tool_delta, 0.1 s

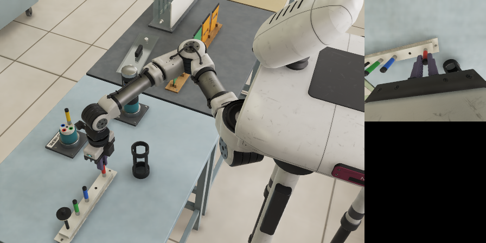R -215 1118 867, 0 100 0, 40 1 92, 13. Base. Camera 1205, 3 72 69, 100 -5 0

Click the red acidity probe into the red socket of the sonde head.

R500500488500500500487 B500500500
